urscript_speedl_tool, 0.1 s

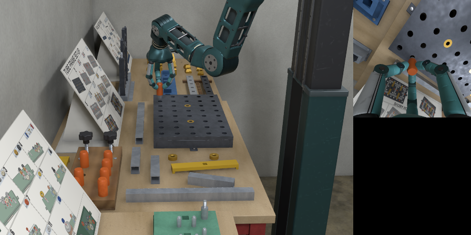R -56 534 1645, 0 100 0, 22 0 -98, 18, tips 0 -17 151, 15 9 151, -15 9 151. Base. Camera 599, 0 37 93, 100 -1 0

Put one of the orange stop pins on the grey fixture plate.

speedl(in_tool([0.006, -0.002, 0.063, 0.00, 0.00, 0.00]), a=5)
rq_move(250)
set_thumb([0.000, 0.000, 0.000])
set_index([0.000, 0.000, 0.000])
set_middle([0.000, 0.000, 0.000])
set_base([0.000, 0.000, 0.00])
